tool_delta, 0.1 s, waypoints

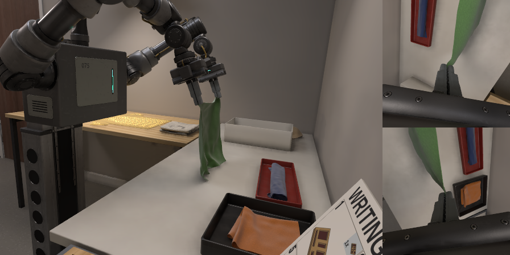R 28 94 819, 35 93 -14, 88 -38 -29, 2. L 117 94 1063, 35 93 -14, -87 38 31, 2. Base. Camera 1161, 1 22 98, 100 -5 0

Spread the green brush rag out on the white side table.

R498525485499500501498 L502468487502500500498 B500500500
